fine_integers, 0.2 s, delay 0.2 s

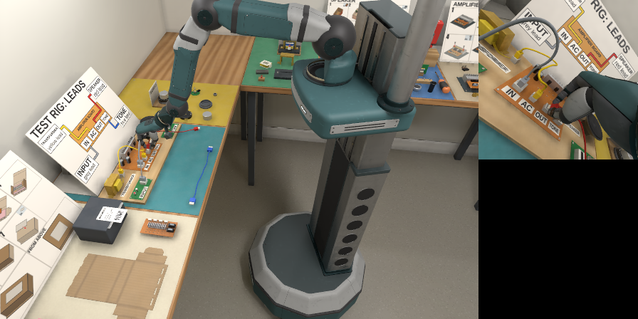R 651 -192 849, 13 -8 -99, 95 -28 15, 2, tips 15 34 124, 16 58 126, 7 45 63. Base. Camera 425 836 1711, -9 -72 -69, -99 14 -2
65057,-19190,84899,24065,17855,882,234,1532,3444,12380,1624,5825,12559,664,4531,6277,0,0,0

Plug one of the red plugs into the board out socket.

65321,-18532,84703,24188,18160,628,0,1598,4386,12099,1792,4763,12173,661,4453,6361,1,0,3
